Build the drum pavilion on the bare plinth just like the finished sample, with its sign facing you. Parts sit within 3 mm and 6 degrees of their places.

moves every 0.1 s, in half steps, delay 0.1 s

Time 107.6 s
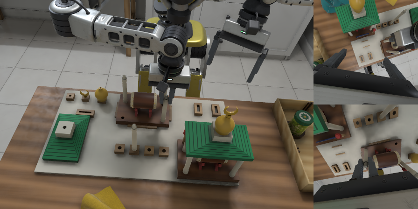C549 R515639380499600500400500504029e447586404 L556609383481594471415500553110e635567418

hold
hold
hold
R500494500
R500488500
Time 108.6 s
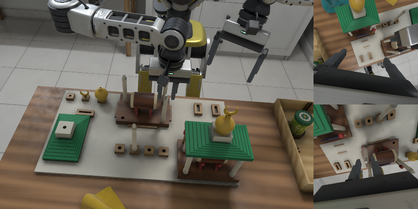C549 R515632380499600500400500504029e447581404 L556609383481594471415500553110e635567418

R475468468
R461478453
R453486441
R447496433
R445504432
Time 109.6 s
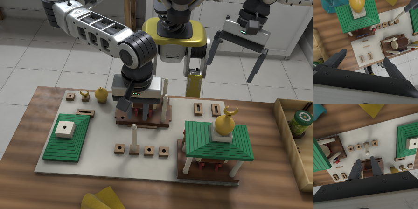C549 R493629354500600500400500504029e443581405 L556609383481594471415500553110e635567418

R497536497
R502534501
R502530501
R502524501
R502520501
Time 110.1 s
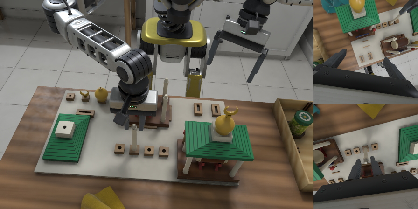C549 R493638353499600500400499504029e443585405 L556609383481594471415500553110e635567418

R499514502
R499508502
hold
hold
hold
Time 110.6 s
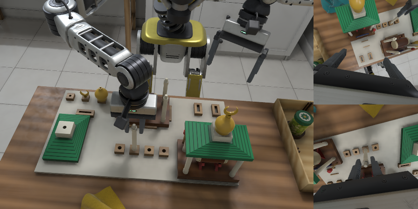C549 R493641353500600500400500504029e443586405 L556609383481594471415500553110e635567418

hold
hold
R501498498
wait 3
R500500500500500500471
hold
hold
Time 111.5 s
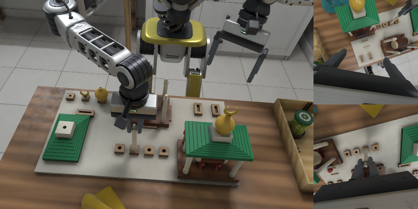C549 R493640353500600500400500504015e443586405 L556609383481594471415500553110e635567418

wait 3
R498498499
R498494499
R501486498
R500480500
R497472503
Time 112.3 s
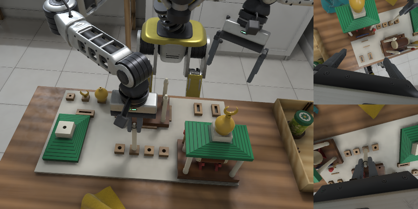C549 R493638353499600500400500504015e443585405 L556609383481594471415500553110e635567418

R494466510
R486464520
R480464530
R471470543
R463480558
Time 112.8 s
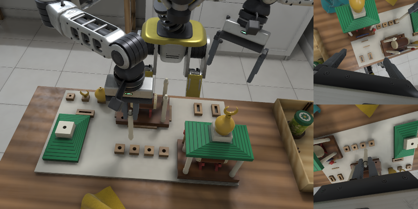C549 R488628360500600499400500504015e436581409 L556609383481594471415500553110e635567418

R465490568
R471496570
R481502568
R489508562
R496514547e477500520
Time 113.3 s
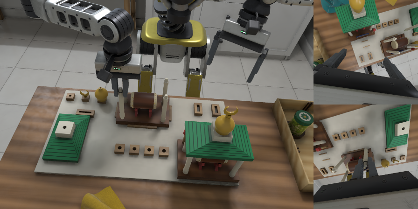C549 R481628378500600499400500504015e422582418 L556609383481594471415500553110e635567418

R500516531
R501518514
R499520504
R498516499
R498512499
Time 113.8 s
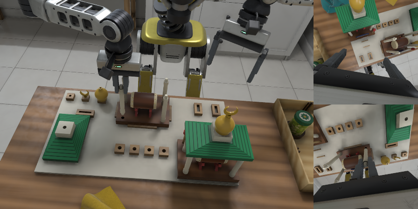C549 R481632382499600500400499504015e421583420 L556609383481594471415500553110e635567418

R500508500
R500506500
hold
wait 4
R500502500
hold
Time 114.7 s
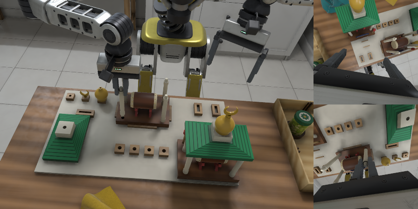C549 R481634382500600500400500504015e420584420 L556609383481594471415500553110e635567418

R501504498
R501506498
R500508500
R500508500
R500506500
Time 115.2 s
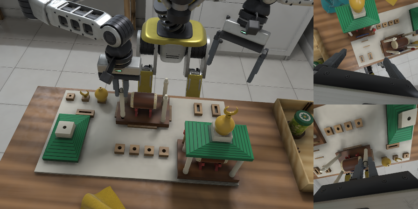C549 R481635382500600500400500504015e421584420 L556609383481594471415500553110e635567418

R501504498
hold
R500502500
hold
hold
R500502500
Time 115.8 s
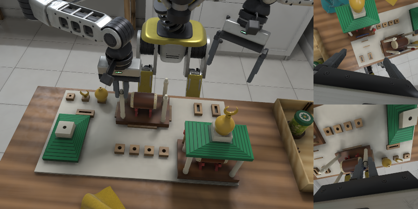C549 R481636382499600500400499504015e421585420 L556609383481594471415500553110e635567418

R499504502
R499506502
R500508500
R500510500
R500510500
R500506500
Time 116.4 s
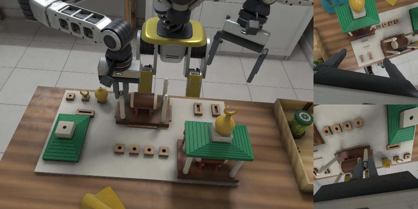C549 R481638382499600500400499504015e420586420 L556609383481594471415500553110e635567418

R500502500
hold
hold
R500500500500500500515
R500500500500500500513
hold
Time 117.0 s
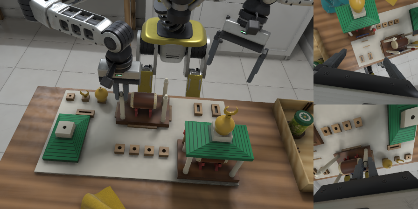C549 R481639382499600500400499504030e420586420 L556609383481594471415500553110e635567418

hold
hold
hold
R500496500
R500490500
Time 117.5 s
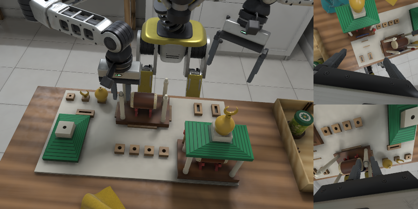C549 R481639382499600500400499504028e420586420 L556609383481594471415500553110e635567418

R500478500
R498470499500500500504
R496464499500502500500
R493462496500506500500
R482464493500512500500
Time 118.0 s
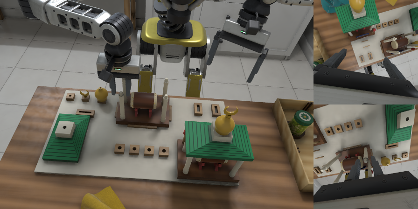C549 R481631382500600500400500505032e420582420 L556609383481594471415500553110e635567418

R471470488500518500505
R463480484500526500500
R461490485500532500503
R463500484500534500500
R468506485500534500503
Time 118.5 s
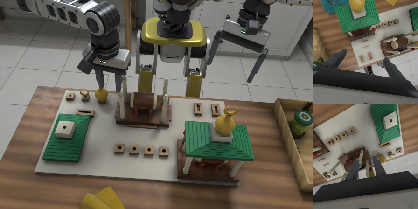C549 R472625378500600500404500528040e417581424 L556609383481594471415500553110e635567418

R469510487500534500500
R471512488500534500503
R471512488500534500500
R469512487500534500503
R469514487500534500500
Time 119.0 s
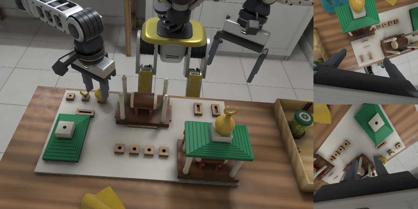C549 R464628374500600500418500557049e414582427 L556609383481594471415500553110e635567418

R469514487500534500503e492500509
R472514487500534500500
R472514487500532500503
R472514487500532500500
R471510488499534502503
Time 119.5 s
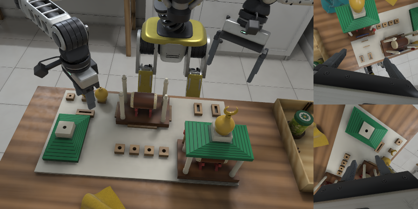C549 R455632371500600500440500580055e413583429 L556609383481594471415500553110e636566418

R471510488499534502500
R472512487500534500503
R473514485500534500500
R472514487500534500504
R471514488500534500500
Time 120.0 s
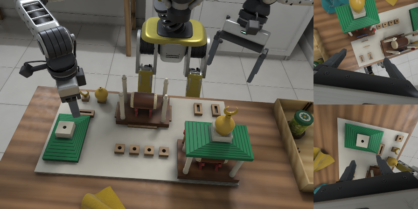C549 R448636367500600500469500595065e412585430 L556609383481594471415500553110e636566418

R472512487500534500500
R475514486500532500500
R476516488500528500503
R481522492499520502500
R487526494499514502500
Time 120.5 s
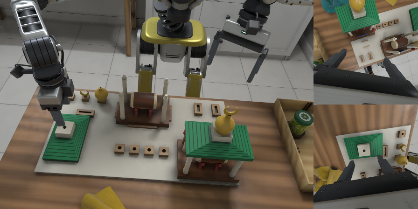C549 R440640364500600501499499600068e412586430 L556609383481594471415500553110e636566418

R493532496500508500500
R497536497
R500532500
R502524501
R500518500
